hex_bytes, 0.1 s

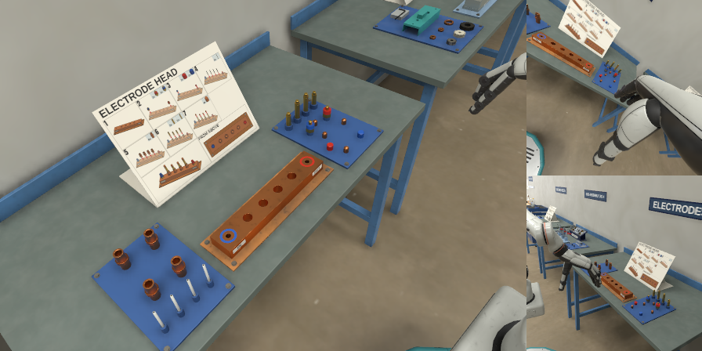R 479 546 617, 0 100 0, -67 0 75, 136, tips 21 -15 175, 30 148 177, 6 149 178, -18 150 173, -40 147 146. Base. Camera 826, -5 73 68, 100 7 0

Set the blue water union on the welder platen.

8007F07FB800800800000800800800800800800800800800800800800800800800821800800
